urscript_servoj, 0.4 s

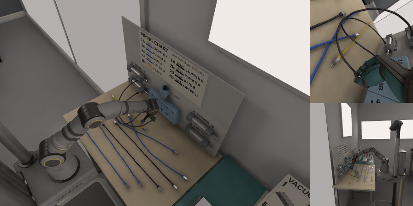R joints 23 43 16 79 18 46 -106, 585 -51 62, 21 -29 -93, 23 94 -24, 8, tips 12 29 104, 18 49 105, 3 50 105. Torso joints 568. Base. Camera 106 -616 1058, 43 49 -75, 76 -65 1
servoj([0.3980, 0.7575, 0.2784, 1.3803, 0.3065, 0.8037, -1.8577])
rq_move(228)
set_thumb([0.012, 0.029, 0.104])
set_index([0.018, 0.049, 0.105])
set_middle([0.003, 0.050, 0.105])
set_torso([0.568])
set_base([0.000, 0.000, 0.0000])

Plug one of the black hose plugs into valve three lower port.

servoj([0.2694, 0.7422, 0.2240, 1.3352, 0.1181, 0.8303, -1.9079])
rq_move(255)
set_thumb([0.013, 0.044, 0.099])
set_index([0.017, 0.040, 0.102])
set_middle([0.003, 0.044, 0.103])
set_base([0.000, 0.000, -0.0001])
